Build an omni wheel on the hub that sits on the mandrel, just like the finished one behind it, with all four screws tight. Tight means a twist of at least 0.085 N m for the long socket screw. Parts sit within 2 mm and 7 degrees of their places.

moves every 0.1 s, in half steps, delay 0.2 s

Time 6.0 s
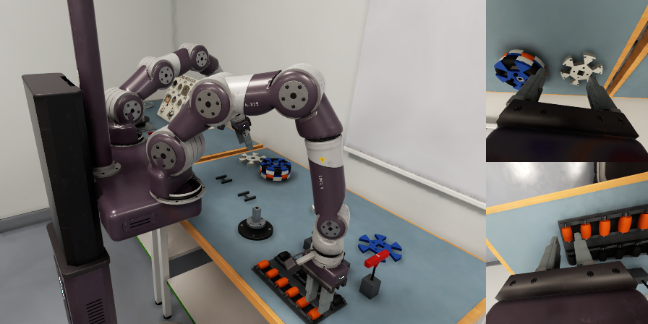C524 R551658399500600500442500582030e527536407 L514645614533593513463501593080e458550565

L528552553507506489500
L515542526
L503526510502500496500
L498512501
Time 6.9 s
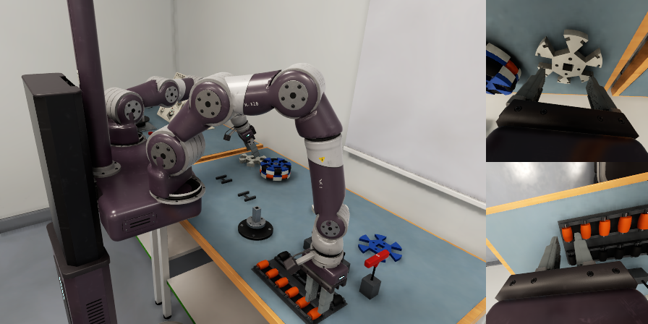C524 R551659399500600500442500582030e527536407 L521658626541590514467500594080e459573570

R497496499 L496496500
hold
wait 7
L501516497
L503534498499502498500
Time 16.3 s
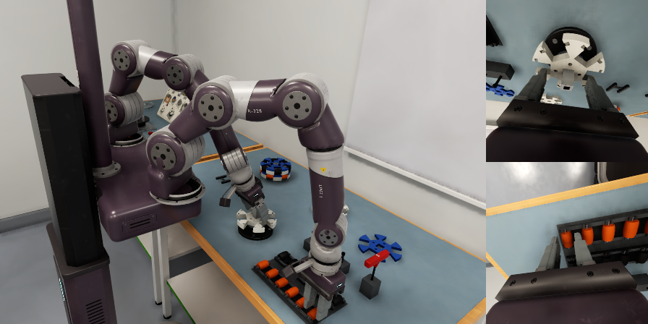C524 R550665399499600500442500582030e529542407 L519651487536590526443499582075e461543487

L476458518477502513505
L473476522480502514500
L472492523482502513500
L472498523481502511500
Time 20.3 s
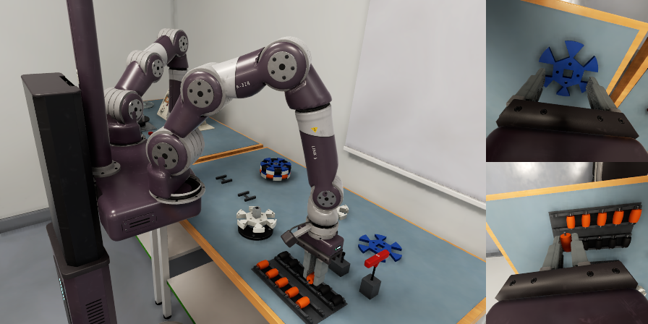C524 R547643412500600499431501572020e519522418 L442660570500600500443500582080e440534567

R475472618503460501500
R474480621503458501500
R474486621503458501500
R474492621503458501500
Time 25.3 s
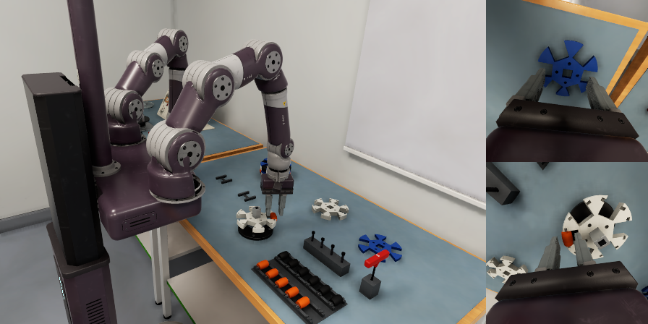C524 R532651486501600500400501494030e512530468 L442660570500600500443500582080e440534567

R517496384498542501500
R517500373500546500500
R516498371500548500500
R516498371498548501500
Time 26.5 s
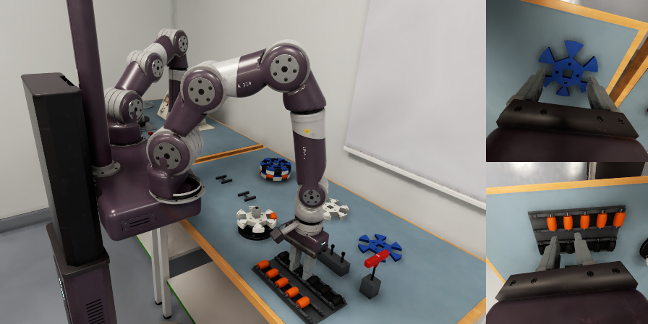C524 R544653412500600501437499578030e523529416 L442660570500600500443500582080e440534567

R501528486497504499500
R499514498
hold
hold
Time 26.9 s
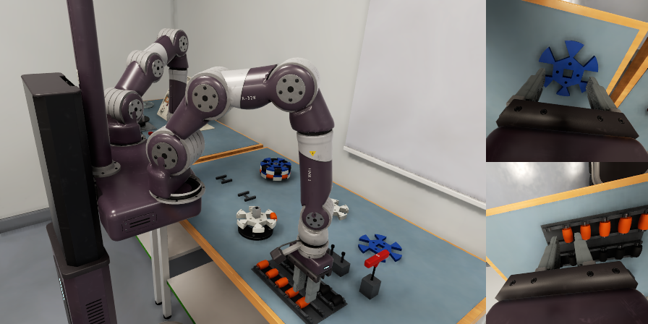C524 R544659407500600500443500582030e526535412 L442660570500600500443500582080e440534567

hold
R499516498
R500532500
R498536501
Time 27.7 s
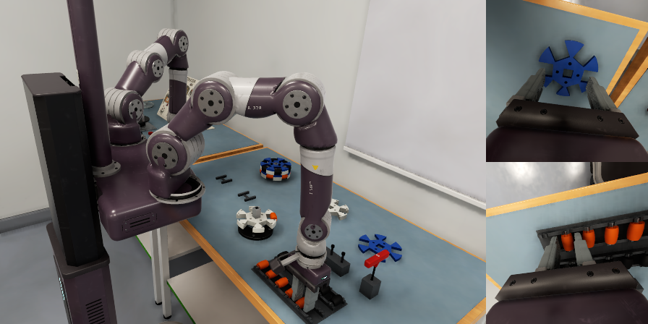C524 R544667407500600500443500582030e529542411 L442660570500600500443500582080e440534567

R497498499500500500470
hold
hold
hold
hold
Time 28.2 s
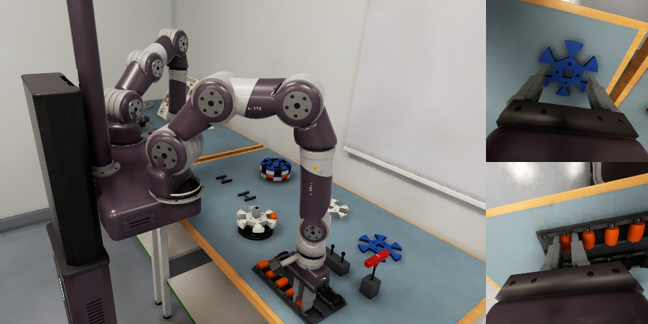C524 R544667407500600500443500582019e529542411 L442660570500600500443500582080e440534567

hold
hold
hold
R498498501
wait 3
R497478499
R498458501
R497440506500502500500
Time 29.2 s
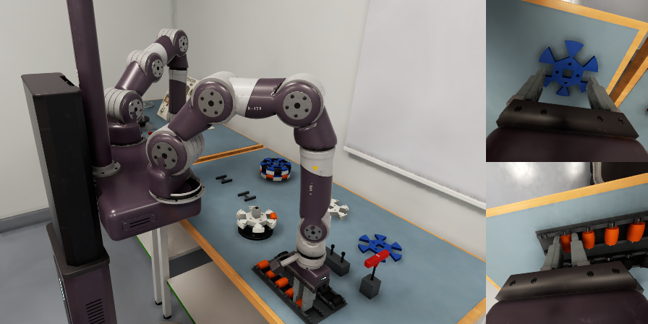C524 R544665407500600500443500582019e528540412 L442660570500600500443500582080e440534567

R495428515501504502500
R491414540501512502500
R483410567500522500500
R477424593500530500500
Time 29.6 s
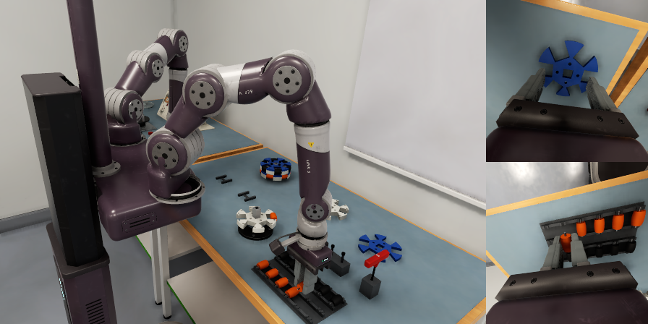C524 R544650411500600500446500584019e521527417 L442660570500600500443500582080e440534567

R475442609501534502500
R472458617504538502500
R471470623504540502500
R470480625503542501500
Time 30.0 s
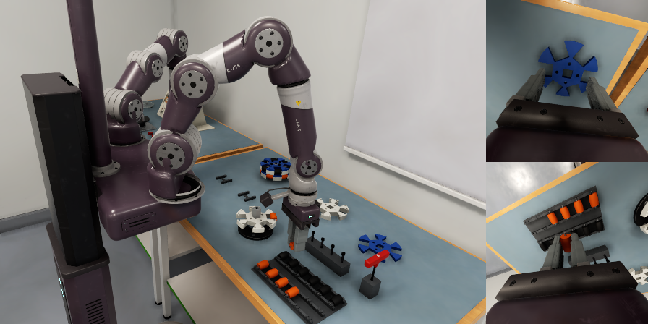C524 R539637433501600499468501595019e511516432 L442660570500600500443500582080e440534567

R469488628503542501500 L499498498
R469492628503540501500
R471498627503540501500
R471506627504542500500
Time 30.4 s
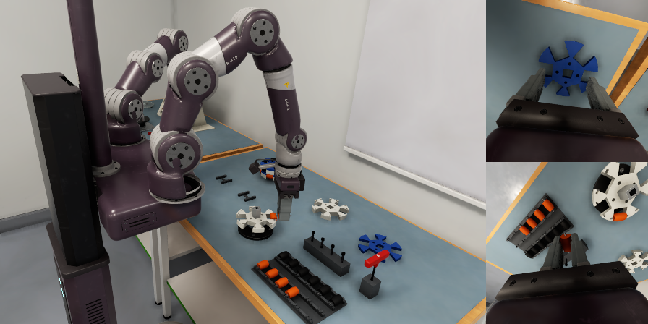C524 R533634460501600498498502600019e505514448 L442660570500600500443500582080e440534567

R470516625504542500500
R473532622503538501500
R474546612504536502500
R480562583503528501500
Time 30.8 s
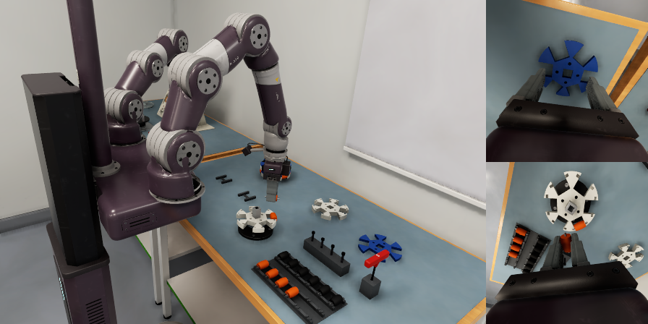C524 R527638487501600498528502596019e502519465 L442660570500600500443500582080e440533567

R486570552504518500500
R493556525504508500500
R497534506
hold
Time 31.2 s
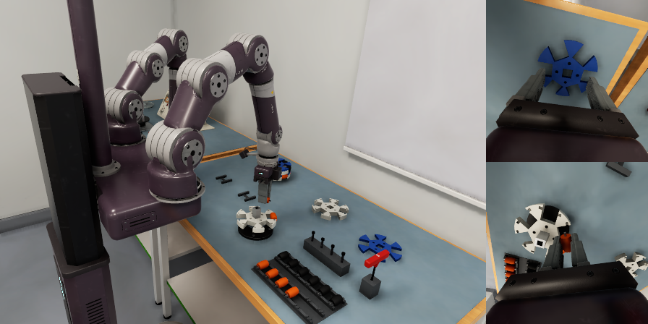C524 R524650500500600499541501591019e504531476 L442660570500600500443500582080e440533567

R499504498
hold
hold
hold
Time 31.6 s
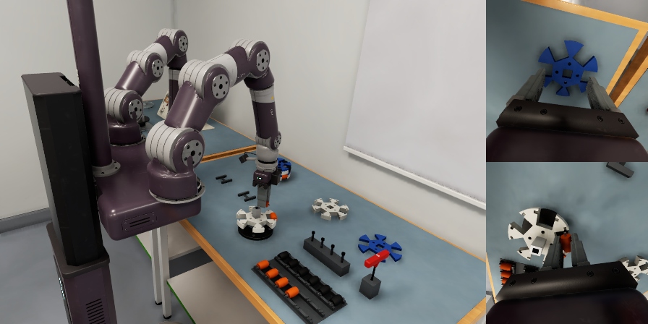C524 R524653500500600500541500591019e505532477 L442660570500600500443500582080e440533567

hold
R500498496
hold
hold
R501500497
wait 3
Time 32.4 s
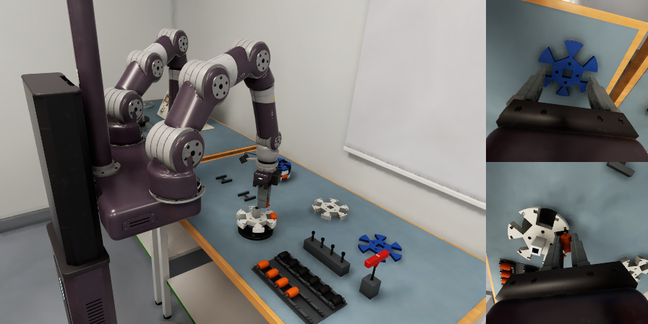C524 R524653500500600500541500591019e505532477 L442660570500600500443500582080e440533567

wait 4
R496502498500502500500
R495504499
R496506500
R497508499
R499512498
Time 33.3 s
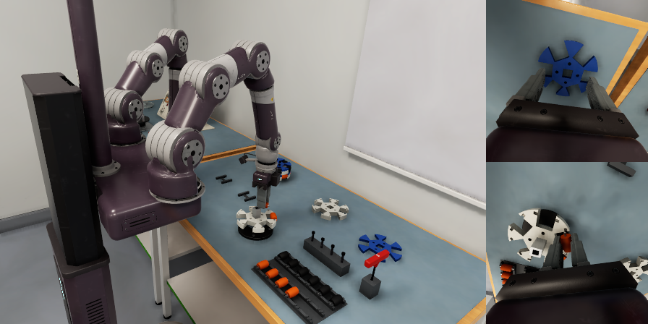C524 R523654500500600500542500591019e505533478 L442660570500600500443500582080e440533567

R501514497
R501508497
hold
hold
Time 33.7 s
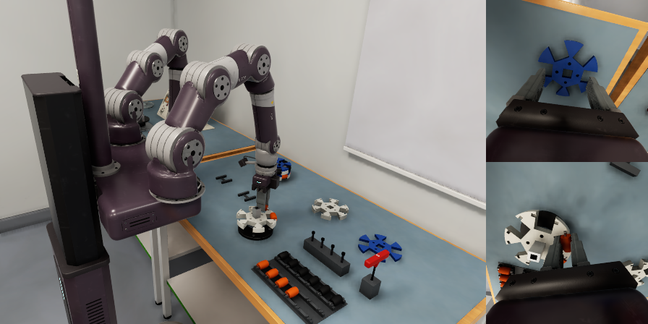C524 R523656500500600500542500591019e506535478 L442660570500600500443500582080e440533567

R499506498
R499512498
R499510498
hold
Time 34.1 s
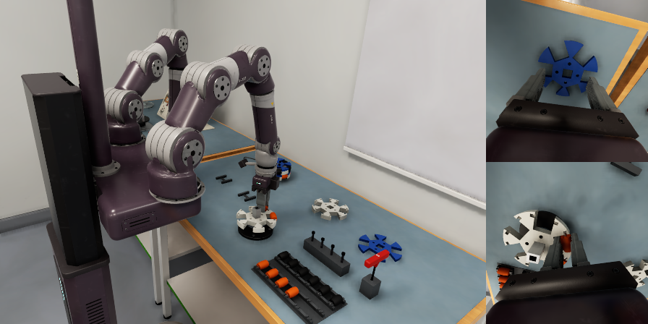C524 R523658500500600500542500591019e506536479 L442660570500600500443500582080e440534567

hold
R498498497500500500510
R499500498500500500504
R501496497
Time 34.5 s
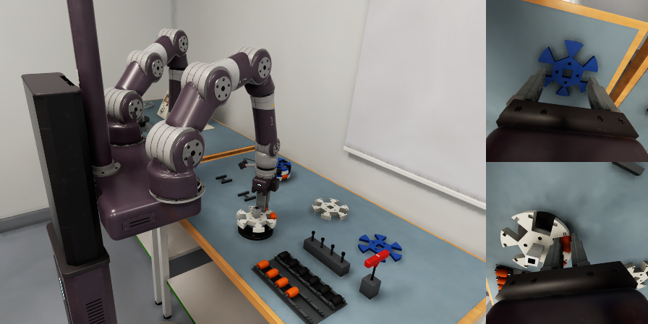C524 R523658500500600500542500591026e506537479 L442660570500600500443500582080e440533567

R501474497
R500450496
R501436486500496500500
R504434468500490500500
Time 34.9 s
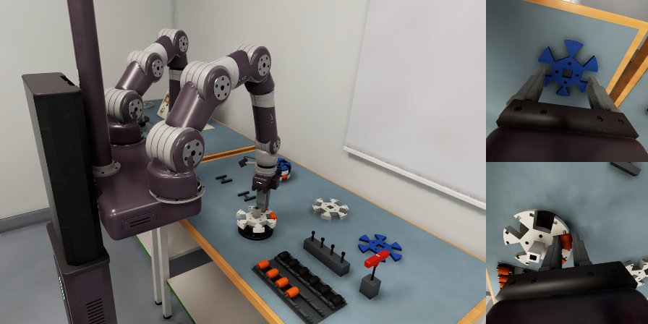C524 R524653500500600500542500591023e505532477 L442660570500600500443500582080e440533567

R511438434500478500500
R515448402500466500507e506446434 Le499500498
R519464381498458501500
R522478373498456501500
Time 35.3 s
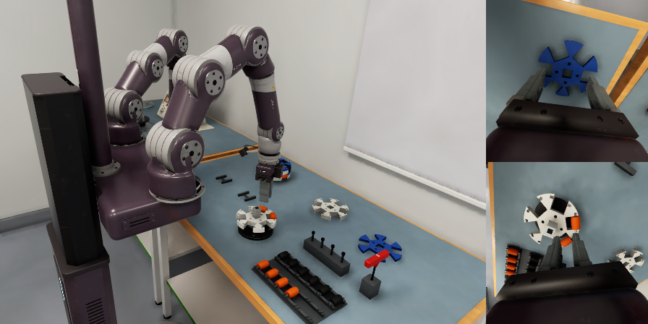C524 R526640487500600501528499596031e504520466 L442660570500600500443500582080e440534567

R522490370498454501500
R522498370498454501500
R521504371497454499500
R521508371497454499500
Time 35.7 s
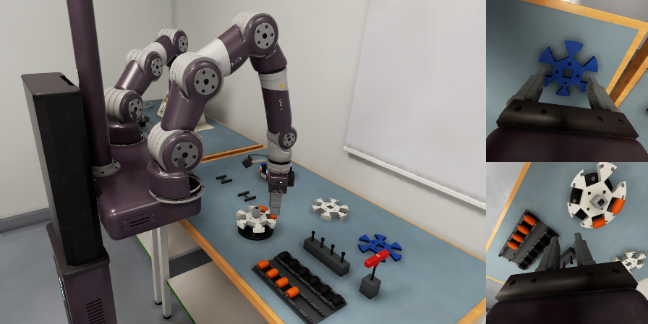C524 R531638461499600501495499600030e508516449 L442660570500600500443500582080e440534567

R521514371497454499500
R521524371497456499500
R520540378497458499500
R518554391497462499500
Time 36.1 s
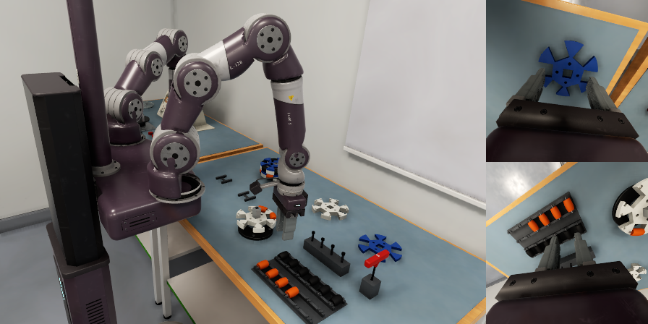C524 R535641434500600501462499593030e514517432 L442660570500600500443500582080e440534567

R512566420497472499500
R506572450497482499500
R502556476
R500534491
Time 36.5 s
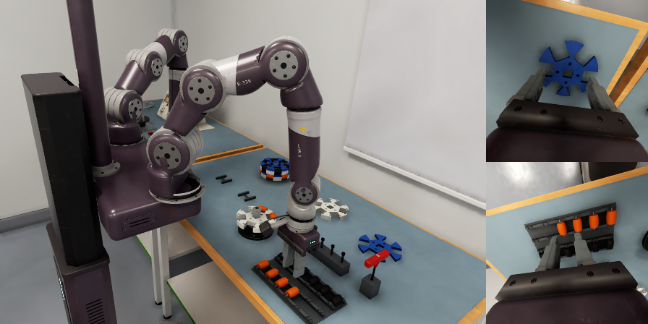C524 R539654417499600501443499582030e524529419 L442660570500600500443500582080e440534567

R496514498
hold
hold
hold
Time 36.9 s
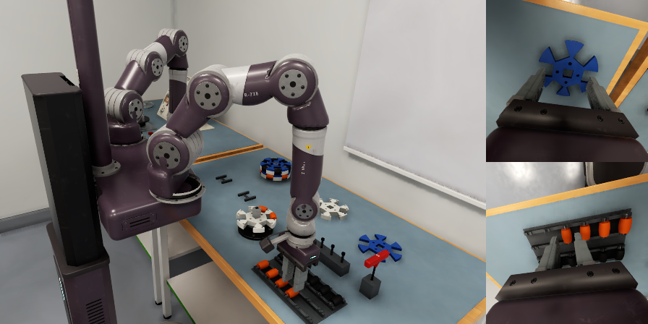C524 R538659416499600500443500582030e526533418 L442660570500600500443500582080e440534567

R502518499501498497500
R502534499
R499536498
R497528499500500500500
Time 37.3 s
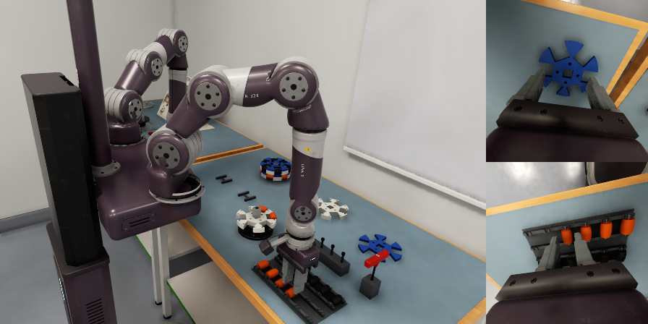C524 R539663416500600500442500582030e528537417 L442660570500600500443500582080e440534567

R497514499
hold
hold
R497498499500500500470
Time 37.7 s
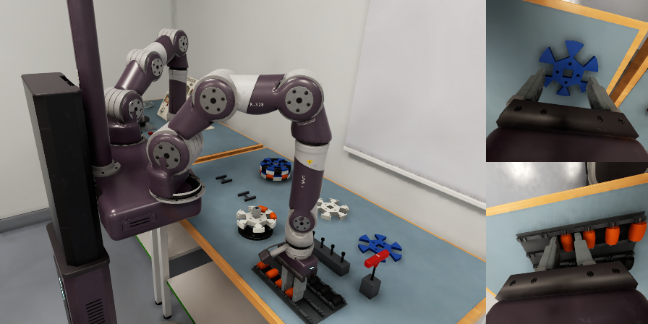C524 R539667415500600500442500582030e529540417 L442660570500600500443500582080e440534567

hold
hold
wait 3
R499480498
R500458500
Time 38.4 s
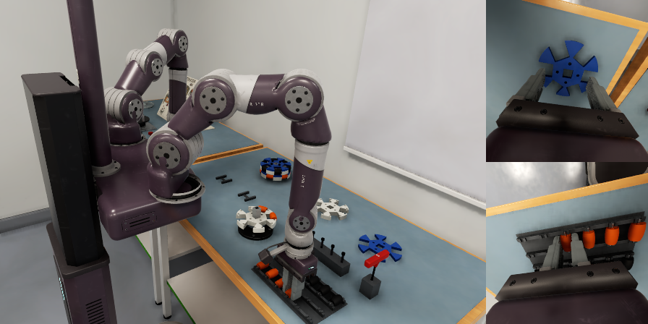C524 R539667416500600500442500582020e529540417 L442660570500600500443500582080e440534567

R496442505
R494432513
R486422536
R477416561
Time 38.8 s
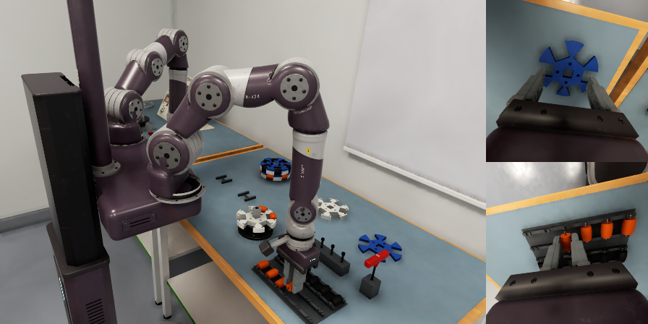C524 R539658416501600500442500582020e524530419 L442660570500600500443500582080e440534567

R470426584
R462442600
R460460608
R459472611
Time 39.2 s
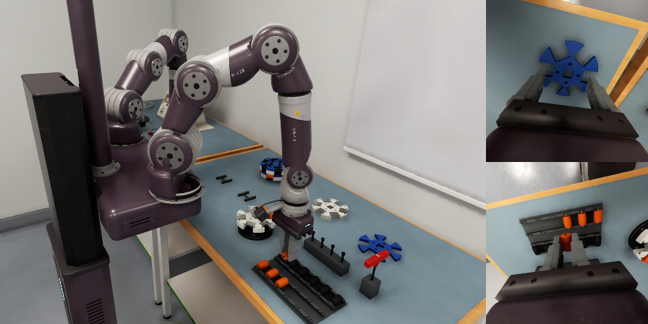C524 R534642430501600499442501582020e512516432 L442660570500600500443500582080e440534567

R458482612
R457488614
R457494614
R457498614
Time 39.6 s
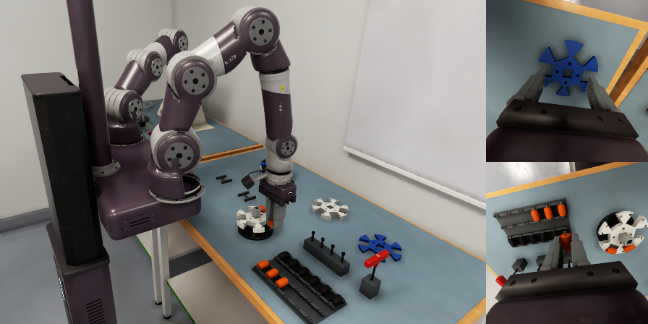C524 R526636454501600499442502582020e503513448 L442660570500600500443500582080e440534567

R458504616503502501500
R459514613
R460532608
R462546600
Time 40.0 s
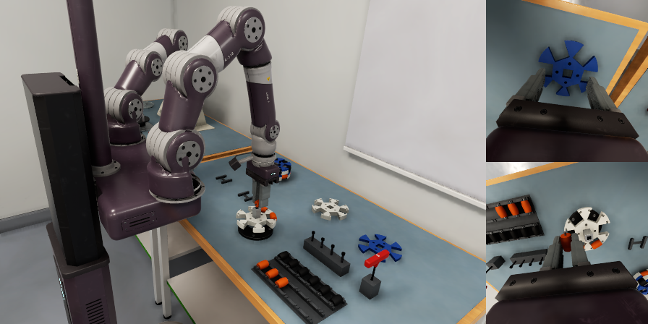C524 R517636479501600499443502582020e497515463 L442660570500600500443500582080e440534567

R473558573
R483562542
R492550518
R495530503
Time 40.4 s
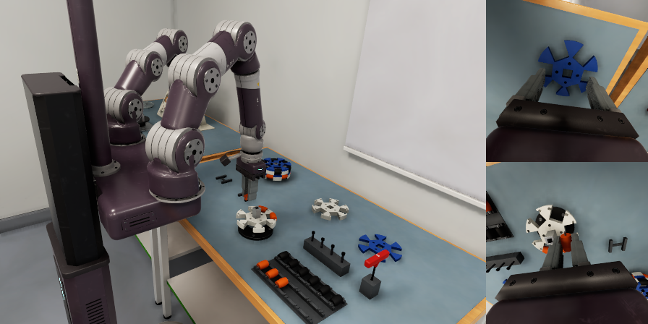C524 R511647497500600499443501582020e497526477 L442660570500600500443500582080e440534567

R499512498
R498504497
hold
hold
